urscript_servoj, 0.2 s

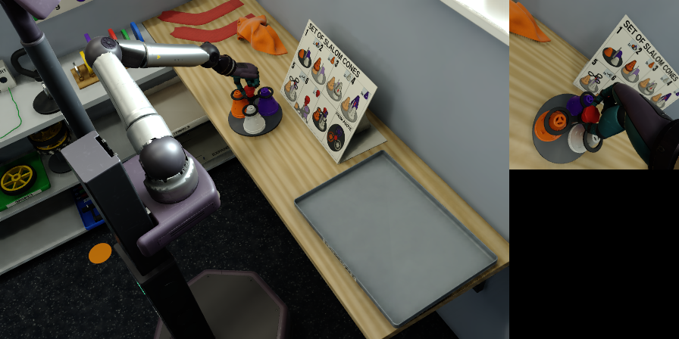R joints -82 67 -58 97 50 23 25, 517 305 142, 0 0 -100, 98 -21 0, 19, tips 11 23 125, 18 70 126, 6 45 69, -10 41 63, -22 41 56. Torso joints 783. Base. Camera -191 -992 1434, 29 58 -76, 79 -60 -16
servoj([-1.4349, 1.1746, -1.0197, 1.6847, 0.8675, 0.4004, 0.4379])
rq_move(204)
set_thumb([0.011, 0.023, 0.125])
set_index([0.018, 0.070, 0.126])
set_middle([0.006, 0.045, 0.069])
set_ring([-0.010, 0.041, 0.063])
set_little([-0.022, 0.041, 0.056])
set_torso([0.783])
set_base([0.000, 0.000, 0.0000])

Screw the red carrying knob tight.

servoj([-1.4353, 1.1748, -1.0210, 1.6832, 0.8669, 0.4035, 0.4395])
rq_move(241)
set_thumb([0.017, 0.023, 0.125])
set_index([0.014, 0.071, 0.125])
set_middle([0.006, 0.045, 0.068])
set_base([0.000, 0.000, 0.0001])
